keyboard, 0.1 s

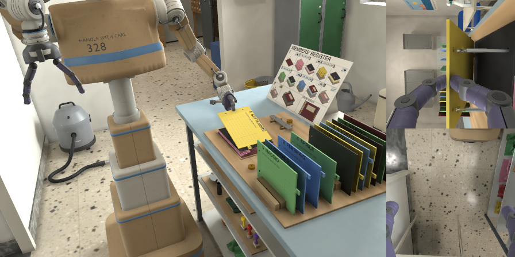R -426 286 848, 0 100 0, 94 0 34, 126, tips 0 -74 146, 0 74 147. L 117 578 1257, 8 -1 -100, -4 100 -1, 0, tips 0 6 145, 0 -7 147. Base. Camera 679, -5 46 89, 99 10 0

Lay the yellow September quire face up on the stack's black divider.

L> f2
